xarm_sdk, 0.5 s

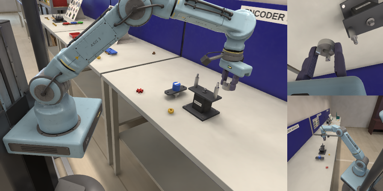R 686 38 187, 0 0 -100, -43 90 0, 35. Base. Camera 424 -626 497, -4 86 -50, 100 6 3
arm.set_servo_cartesian([685.7, 37.7, 187.3, -179.8, -0.1, -154.7])
arm.set_gripper_position(409)
base.move(0.0, 0.0, 0.0)

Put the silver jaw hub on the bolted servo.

arm.set_servo_cartesian([638.7, 124.0, 187.9, -180.0, 0.0, -119.2])
arm.set_gripper_position(0)
